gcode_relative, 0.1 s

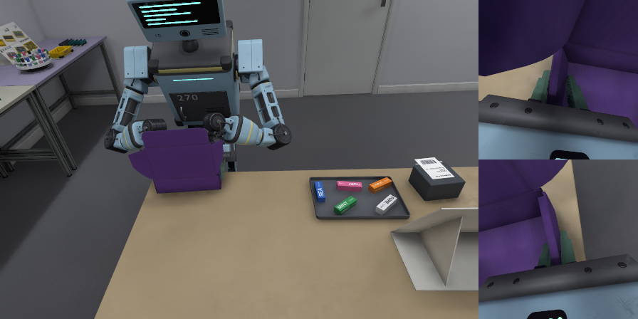R 497 -124 22, 48 1 -88, 5 -100 1, 10. L 492 107 34, 51 1 -86, 2 -100 -1, 29. Base. Camera 1389 280 782, -80 -7 -60, -4 100 -6

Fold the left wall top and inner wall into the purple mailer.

T1 G91 G1 X0.0 Y0.0 Z0.0 A0.0 B0.0 C0.0 S0.0
T2 G91 G1 X0.1 Y2.2 Z2.5 A0.2 B-0.1 C0.2 S19.4
